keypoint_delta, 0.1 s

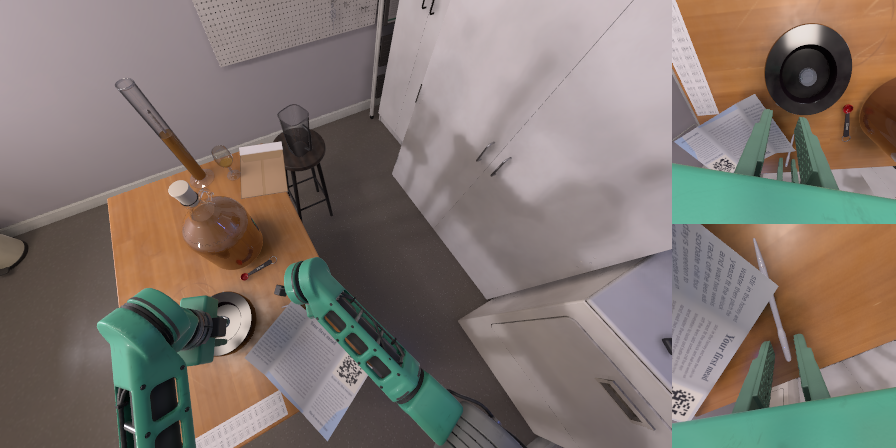R -54 717 106, 0 100 0, -22 0 97, 26. L -253 588 17, 0 100 0, -13 0 99, 30. Base. Head -12 64. Camera 1678, 0 90 44, 100 0 0

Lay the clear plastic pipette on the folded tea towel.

R500500500496500517504500483 L500500500
